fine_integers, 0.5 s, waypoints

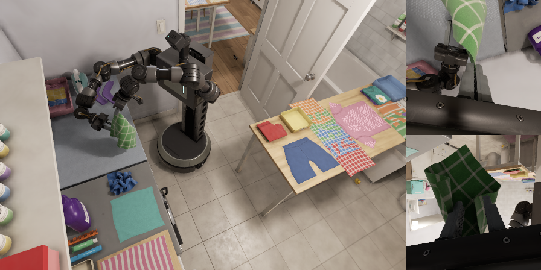R 617 -39 1045, -42 84 -35, -84 -51 -20, 32. L 606 18 1240, 38 -27 -88, 83 53 20, 2. Base. Camera 982 812 2238, -48 -30 -83, -63 77 9
61728,-3892,104452,-19239,9148,11645,3183,60643,1816,123988,13293,22963,-628,167,0,0,0

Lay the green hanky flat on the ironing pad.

61260,-3647,104241,-19241,9146,11642,2783,60622,1815,123995,13302,22959,-628,278,2,0,2
